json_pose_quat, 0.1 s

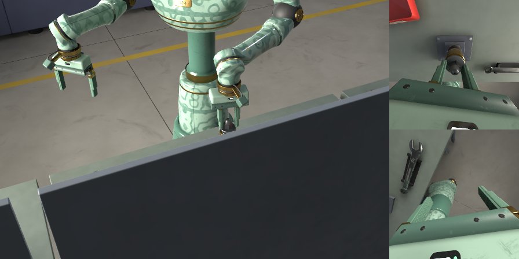R 379 -276 1091, 0 0 -100, 0 -100 0, 110. L 313 212 1032, 0 0 -100, 53 -85 0, 36. Base. Camera 1418 590 1927, -72 -32 -62, -38 92 -4
{"right": {"position": [0.379, -0.276, 1.091], "rotation": [0.000, -1.000, 0.000, 0.000], "gripper": 0.110}, "left": {"position": [0.313, 0.212, 1.032], "rotation": [0.001, -0.961, -0.276, 0.000], "gripper": 0.036}, "base": [0.000, 0.000, 0.000]}

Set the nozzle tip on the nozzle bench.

{"left": {"position": [0.314, 0.211, 1.032], "rotation": [0.001, -0.969, -0.248, -0.002]}}
